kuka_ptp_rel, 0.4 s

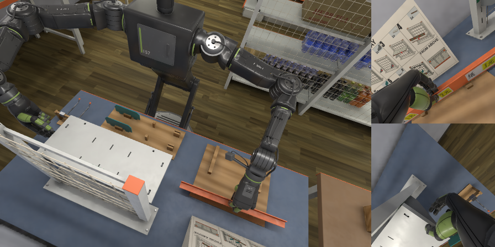R joints 95 52 -99 78 122 -71 109, 547 -206 991, 1 92 -39, 4 -39 -92, 30, tips 15 24 124, 23 69 126, 6 69 126, -10 40 66, -22 40 59. L joints 57 82 -71 89 79 -40 11, 485 505 875, -1 0 -100, -100 -1 1, 0, tips 15 -39 124, 23 -52 125, 5 -52 124, -10 -42 57, -22 -42 52. Torso joints 415. Base. Camera 734 313 1632, -55 -11 -83, -36 93 11

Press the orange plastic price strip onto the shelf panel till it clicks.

R: GRIP(30.4)
L: PTP_REL {A1 1.42, A2 0.74, A3 1.41, A4 1.13, A5 0.44, A6 -2.86, A7 -0.05}
L: SET_little({little_x -0.5, little_y -0.3, little_z -1.1})
